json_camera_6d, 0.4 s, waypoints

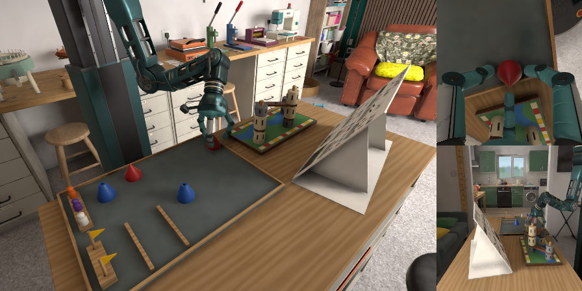R -14 -27 803, 1 83 55, 21 -55 81, 57, tips 0 -37 153, 32 18 152, -32 18 152. Base. Camera 470, -2 -83 -56
{"arm": {"position": [-0.014, -0.027, 0.803], "rotation": [-0.978, -0.104, 0.182, 0.209, -0.545, 0.812], "gripper": 0.057, "thumb": [0.000, -0.037, 0.153], "index": [0.032, 0.018, 0.152], "middle": [-0.032, 0.018, 0.152]}, "base": [0.000, 0.000, 0.000]}

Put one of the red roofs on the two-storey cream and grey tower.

{"arm": {"position": [-0.014, -0.020, 0.809], "rotation": [-0.978, -0.102, 0.184, 0.209, -0.544, 0.812], "gripper": 0.040, "thumb": [0.000, -0.028, 0.153], "index": [0.023, 0.014, 0.152], "middle": [-0.023, 0.014, 0.152]}, "base": [0.000, 0.000, 0.000]}
